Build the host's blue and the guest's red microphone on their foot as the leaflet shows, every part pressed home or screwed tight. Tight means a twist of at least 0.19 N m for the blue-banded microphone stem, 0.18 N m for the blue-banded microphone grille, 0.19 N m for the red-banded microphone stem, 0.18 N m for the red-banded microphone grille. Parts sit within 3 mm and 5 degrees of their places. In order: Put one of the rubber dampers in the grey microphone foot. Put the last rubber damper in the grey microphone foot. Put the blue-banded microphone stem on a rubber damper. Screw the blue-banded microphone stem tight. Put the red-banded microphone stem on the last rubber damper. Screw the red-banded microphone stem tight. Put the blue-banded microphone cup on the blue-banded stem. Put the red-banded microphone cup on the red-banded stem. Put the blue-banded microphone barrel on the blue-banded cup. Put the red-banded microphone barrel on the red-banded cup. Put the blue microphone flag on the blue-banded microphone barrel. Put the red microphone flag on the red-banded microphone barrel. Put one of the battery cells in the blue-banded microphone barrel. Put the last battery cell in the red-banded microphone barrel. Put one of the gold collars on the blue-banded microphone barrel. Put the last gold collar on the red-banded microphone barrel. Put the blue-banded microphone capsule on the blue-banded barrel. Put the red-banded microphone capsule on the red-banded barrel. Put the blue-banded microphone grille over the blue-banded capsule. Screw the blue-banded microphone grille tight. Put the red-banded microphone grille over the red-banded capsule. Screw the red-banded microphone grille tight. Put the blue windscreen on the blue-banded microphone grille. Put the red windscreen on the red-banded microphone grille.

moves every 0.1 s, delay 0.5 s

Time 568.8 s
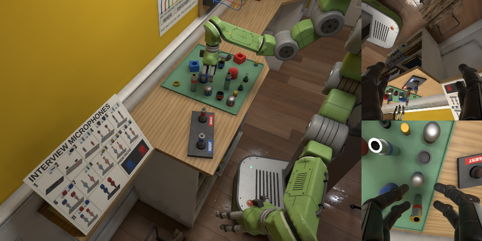C550 R533706498500600500475500403043t518470646i518530647m482530647r482470646e609659487 L547696321483587546407500464126t518574647i518426647m482426647r482574647e599646358

R520504544501497499500
R520504543501498499500
R520504543501498500500
R520508543501497500500
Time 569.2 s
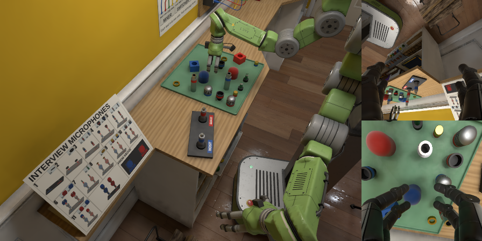C550 R541707517500600499479499402043t518470646i518530647m482530647r482470646e612659492 L547696321483587546407500464126t518574647i518426647m482426647r482574647e599646358

R518513540500497500500
R514521531501498500500
R509528519501498500500
R504529509501497500500
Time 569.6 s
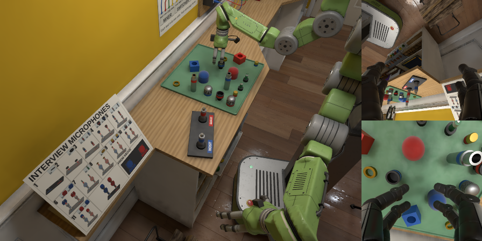C550 R549709536500600500482500402043t518470646i518530647m482530647r482470646e614659496 L547696321483587546407500464126t518574647i518426647m482426647r482574647e599646358

R501526503
R501522500501498500500
R501517499
R501511499500499501500
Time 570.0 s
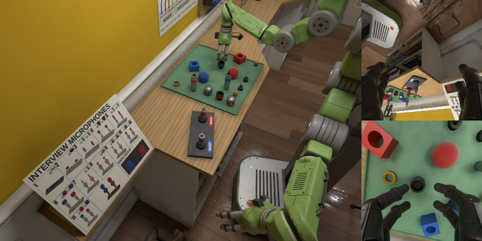C550 R555718550500600499486499401043t518470646i518530647m482530647r482470646e614659501 L547696321483587546407500464126t518574647i518426647m482426647r482574647e599646358

R501506500
hold
hold
hold
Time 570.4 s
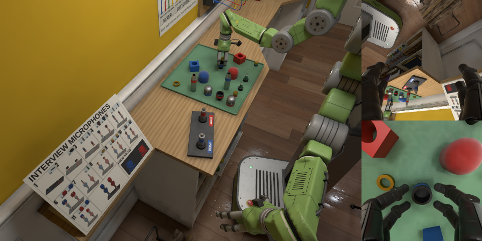C550 R555728550501600500490500401043t518470646i518530647m482530647r482470646e613661501 L547696321483587546407500464126t518574647i518426647m482426647r482574647e599646358

hold
hold
R500500499
hold
R501500500
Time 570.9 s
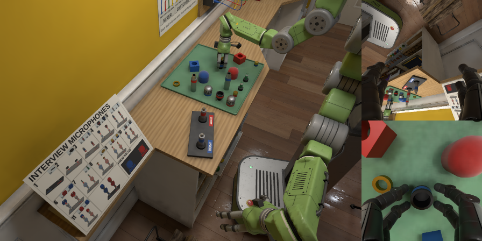C550 R555730550500600500490500401043t518470646i518530647m482530647r482470646e613661501 L547696321483587546407500464126t518574647i518426647m482426647r482574647e599646358

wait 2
Rt500502500i500497500m500497500r500502500
Rt500505500i500495500m500495500r500505500
Ri500495500
Rt500505500i500495500m500495500r500505500
Rt500505500i500495500m500495500r500505500
Rt500505500i500495500m500495500
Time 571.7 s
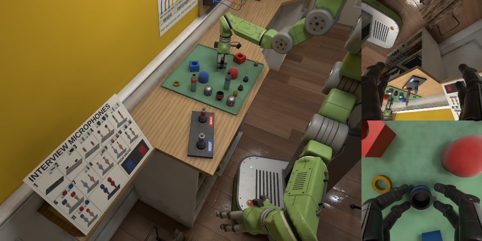C550 R555730550500600500490500401043t518471646i518529647m482529647r482470646e613661501 L547696321483587546407500464126t518574647i518426647m482426647r482574647e599646358

Rt500505500i500495500m500495500r500505500
Rt500505500i500495500m500495500r500504500
Rt501500500i500495500m500498500r500504500
Rt500499500i500499500m500501500r500501500
